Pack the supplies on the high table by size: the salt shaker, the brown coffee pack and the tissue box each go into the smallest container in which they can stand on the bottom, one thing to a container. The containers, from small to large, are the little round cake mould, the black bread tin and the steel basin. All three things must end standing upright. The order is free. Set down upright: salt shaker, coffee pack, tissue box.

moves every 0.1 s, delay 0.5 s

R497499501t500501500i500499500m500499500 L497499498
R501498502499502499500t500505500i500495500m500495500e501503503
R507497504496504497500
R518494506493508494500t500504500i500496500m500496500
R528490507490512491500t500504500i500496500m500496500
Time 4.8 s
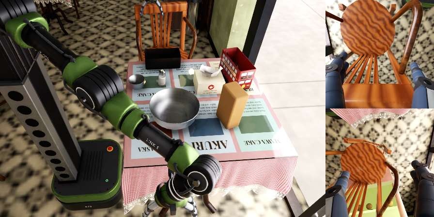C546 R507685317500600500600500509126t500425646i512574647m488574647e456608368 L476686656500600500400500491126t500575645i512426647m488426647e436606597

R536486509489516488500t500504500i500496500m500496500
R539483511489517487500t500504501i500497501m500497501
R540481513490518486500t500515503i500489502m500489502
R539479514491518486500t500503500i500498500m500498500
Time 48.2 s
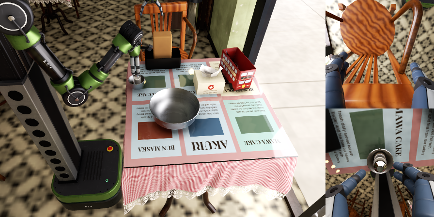C546 R466677486500600499508499400063t500459646i512539647m488539647e405670433 L476686657500600500400500491126t500575645i512426647m488426647e437605597

R557487495501500495500
R556489495501500495500
R555491495500500494500
R556492496500501494500
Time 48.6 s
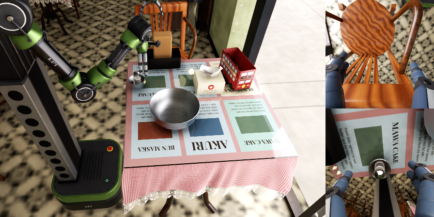C546 R477671486501600499508499400123t500429646i512569647m488569647e415666437 L476686657500600500400500491126t500575645i512426647m488426647e437605597

R557493496501501494500
R557494495501501494500
R557496495501500494500
R557499496501500494500
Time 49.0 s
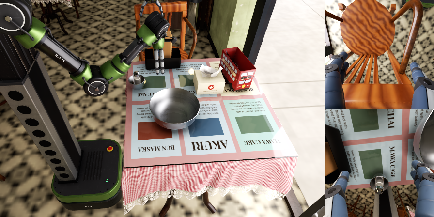C546 R496667485505600500508500400126t500425645i512574646m488574646e428660440 L477686657500600500400500491126t500575645i512426647m488426647e437605597

R556502498501500494500
R556505498501500495500
R556508499500500495500
R555511499500500495500
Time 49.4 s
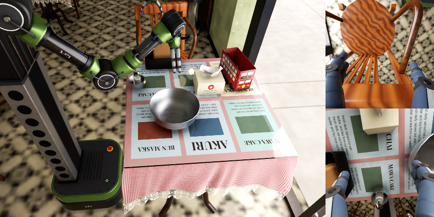C546 R516665484511599500507500400126t500425645i512574646m488574646e440652441 L476686657500600500400500491126t500575645i512426647m488426647e437605597

R548515499
R539518499
R528518499
R518516499
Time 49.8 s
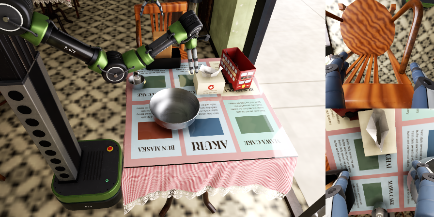C546 R535665484516599501507500400126t500425645i512574646m488574646e450643442 L477686657500600500400500491126t500575645i512426647m488426647e437605598

R508511499
hold
hold
hold
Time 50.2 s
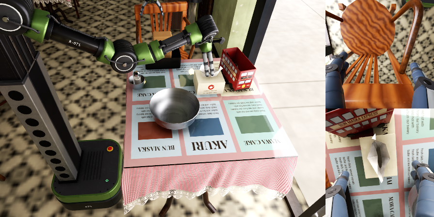C546 R552670484519598501507500400126t500425645i512574646m488574646e460631442 L477686657500600500400500491126t500575645i512426647m488426647e437605598

hold
R499504498
R499510498
R500517498
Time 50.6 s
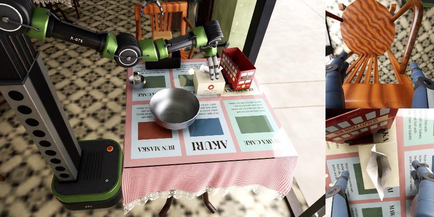C546 R557675484520598501507500400126t500425645i512574646m488574646e463626443 L477686657500600500400500491126t500575645i512426647m488426647e437605598

R500522498500499499500
R501525498
R501527498
R500524499
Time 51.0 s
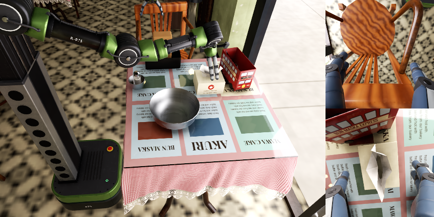C546 R557676484520598501507500400126t500425645i512574646m488574646e463626443 L477686657500600500400500491126t500575645i512426647m488426647e437605598

R498521499
R498515499
R497511499
R498506499
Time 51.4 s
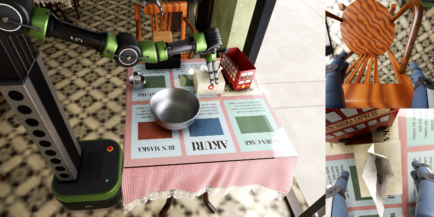C546 R558684484521598501508500400126t500425645i512574646m488574646e464625443 L477686657500600500400500491126t500575645i512426647m488426647e437605598

hold
hold
hold
hold
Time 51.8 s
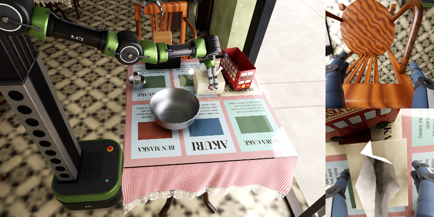C546 R559690484521598501508500400126t500425645i512574646m488574646e465623443 L477686657500600500400500491126t500575645i512426647m488426647e437605598

hold
hold
R496498498
R495498498
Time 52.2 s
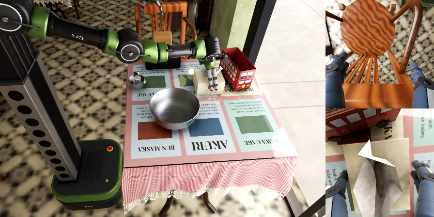C546 R559691484521598501508500400126t500425645i512574646m488574646e466621443 L477686657500600500400500491126t500575645i512426647m488426647e437605598

hold
hold
R497498498
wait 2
Rt500504500i500496500m500495500
Rt500505500i500494500m500494500
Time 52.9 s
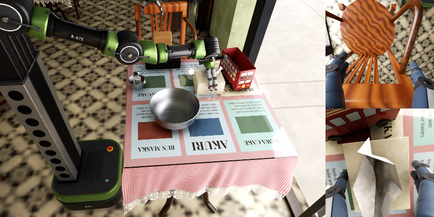C546 R558691484521598501508500400126t500425645i512574646m488574646e465623443 L477686657500600500400500491126t500575645i512426647m488426647e437605598

Rt500505500i500494500m500494500
Rt500505500i500495500m500494500
Rt500505500i500495500m500494500
Rt500499500i500495500m500494500
Ri500495500m500494500
Ri500495500m500499500
Ri500495500
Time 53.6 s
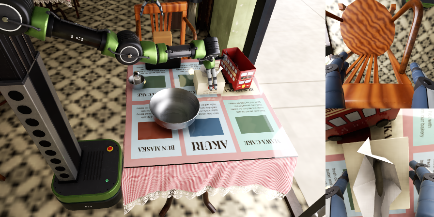C546 R558691484521598501508500400122t500429645i512568646m488568646e465623443 L477686657500600500400500491126t500575645i512426647m488426647e437605598

Ri500495500
Rt500505502i500497501m500496501
Rt500514503i500492501m500489501
Rt500522504i500485502m500483502
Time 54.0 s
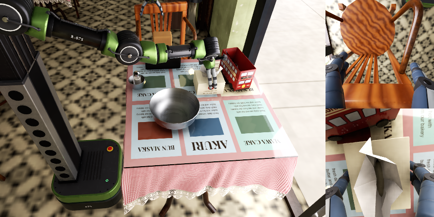C546 R558691484521598501508500400114t500430645i512562647m488561646e465623443 L477686657500600500400500491126t500575645i512426647m488426647e437605598

Rt500522503i500482501m500482501
Ri500480501m500480501
R497498498501500500500i500480501
R497495498m500480501
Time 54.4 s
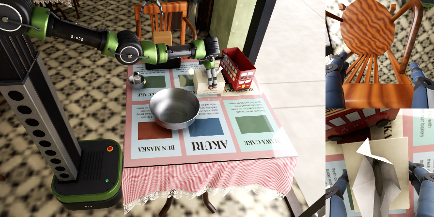C546 R558691484521598501508500400112t500430646i512559647m488560647e465623443 L477686657500600500400500491126t500575645i512426647m488426647e437605598

R497491498
R497486499
R496482498
R495477497
R494473495
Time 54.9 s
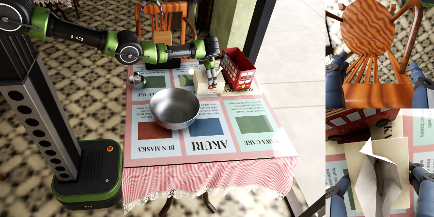C546 R558691484521598501508499400104t500437647i512558647m488558647e465623443 L477686657500600500400500491126t500575645i512426647m488426647e437605598

R494469494
R492467492
R491466490
R488468488
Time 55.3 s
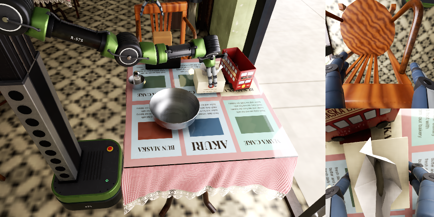C546 R558687484521598502508500400104t500437647i512557647m488558647e463626442 L477686657500600500400500491126t500575645i512426647m488426647e437605598

R486469486500501500500
R484470485500503500500
R482473482500504500500
R481475480500505500500
